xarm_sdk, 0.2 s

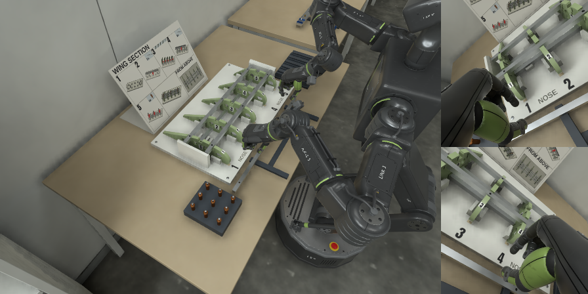R 364 4 125, 1 -1 -100, 99 -11 1, 11, tips 15 28 125, 15 65 126, 6 43 74, -10 40 66, -22 39 60. L 389 307 126, 1 0 -100, -100 9 -1, 11, tips 15 -29 124, 15 -66 125, 6 -43 74, -10 -40 66, -21 -39 60. Base. Camera 243 897 884, 26 -56 -78, -91 -42 0
right.set_servo_cartesian([363.8, 4.4, 125.3, 179.6, 0.3, 83.9])
right.set_gripper_position(100)
right.move_thumb(15.5, 27.9, 124.6)
right.move_index(15.3, 65.2, 125.6)
right.move_middle(6.4, 43.3, 74.2)
right.move_ring(-10.2, 40.0, 66.2)
right.move_little(-21.6, 38.9, 59.8)
left.set_servo_cartesian([388.8, 307.1, 125.5, -179.6, 0.2, -95.2])
left.set_gripper_position(96)
left.move_thumb(14.9, -28.6, 124.3)
left.move_index(15.4, -65.7, 125.3)
left.move_middle(6.3, -43.2, 73.9)
left.move_ring(-9.5, -39.9, 65.7)
left.move_little(-20.9, -39.2, 59.5)
base.move(0.0, 0.0, 0.0)

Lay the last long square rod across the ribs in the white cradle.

right.set_servo_cartesian([363.9, 4.6, 125.2, 179.5, 0.6, 83.9])
right.set_gripper_position(99)
right.move_thumb(15.6, 27.2, 124.1)
right.move_index(15.2, 64.9, 125.6)
right.move_middle(6.4, 43.5, 73.6)
right.move_ring(-10.2, 40.0, 65.9)
right.move_little(-21.4, 39.0, 59.4)
left.set_servo_cartesian([389.2, 307.5, 125.3, -179.6, -0.1, -95.2])
left.move_thumb(14.8, -28.7, 124.3)
left.move_index(15.4, -64.8, 125.2)
left.move_middle(6.3, -43.3, 73.8)
left.move_ring(-9.6, -39.8, 65.6)
left.move_little(-21.3, -39.1, 58.9)
base.move(-1.4, -11.8, -0.3)
